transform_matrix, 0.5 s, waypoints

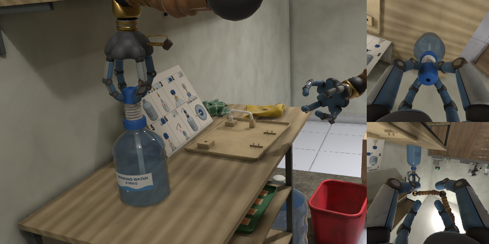R 323 -60 164, 28 96 3, -76 20 62, 60, tips 0 -40 179, 40 0 179, 0 39 179, -40 0 179. L 661 501 331, 11 1 -99, -93 34 -10, 46, tips 0 33 178, 32 0 178, 0 -33 178, -34 -1 178. Camera -125 1329 615, 56 -76 -32, -82 -56 -10
right matrix: -0.591 -0.757 0.278 0.323 0.197 0.199 0.960 -0.060 -0.782 0.622 0.032 0.164; gripper: 0.060; thumb: 0.000 -0.040 0.179; index: 0.040 0.000 0.179; middle: 0.000 0.039 0.179; ring: -0.040 0.000 0.179
left matrix: -0.340 -0.934 0.108 0.661 -0.939 0.343 0.010 0.501 -0.046 -0.098 -0.994 0.331; gripper: 0.046; thumb: 0.000 0.033 0.178; index: 0.032 0.000 0.178; middle: 0.000 -0.033 0.178; ring: -0.034 -0.001 0.178

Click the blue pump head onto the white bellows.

right matrix: -0.589 -0.755 0.288 0.323 0.203 0.206 0.957 -0.059 -0.782 0.622 0.032 0.165; index: 0.040 0.001 0.179
left matrix: -0.341 -0.934 0.106 0.661 -0.939 0.344 0.008 0.501 -0.044 -0.097 -0.994 0.335; gripper: 0.032; thumb: 0.000 0.008 0.165; index: -0.004 0.000 0.157; middle: 0.000 0.004 0.157; ring: 0.002 0.000 0.158
